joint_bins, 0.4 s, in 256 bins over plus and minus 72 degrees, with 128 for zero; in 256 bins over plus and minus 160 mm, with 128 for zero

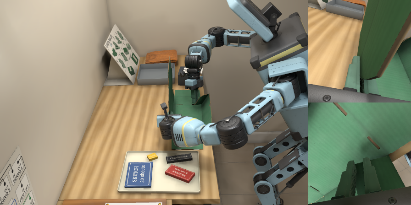R joints 119 23 -95 100 -86 74 -81, 473 -21 49, -6 20 -98, -40 -90 -16, 14. L joints 103 56 -92 86 -12 48 -100, 567 185 82, 15 -96 -24, -99 -15 1, 3. Torso joints 362. Base. Camera 266 1580 970, 23 -84 -50, -97 -22 -7

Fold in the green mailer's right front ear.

135 132 134 125 136 137 133 31 128 128 128 128 128 128 128 0 128 128 128 128
